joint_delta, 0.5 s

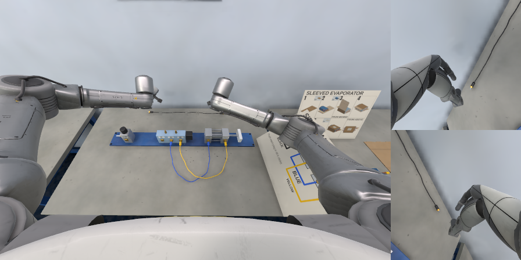R joints 52 33 -59 91 19 -84 40, 737 -179 165, 5 -46 -89, 97 22 -6, 14, tips 16 29 122, 18 72 124, 6 47 80, -11 43 71. L joints 72 52 -94 93 34 -60 58, 757 281 167, 7 45 -89, -97 25 5, 14, tips 16 -29 122, 18 -72 123, 7 -47 80, -11 -44 71. Torso joints 844. Base. Head 0 53. Camera 131 1 713, 59 0 -80, 0 -100 0

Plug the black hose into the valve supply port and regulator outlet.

R515421496290459579567501t500499499i500500500m500501500r500500500 L455422516308499545529499t500499500i500500500m500500500r500500500 B500500500
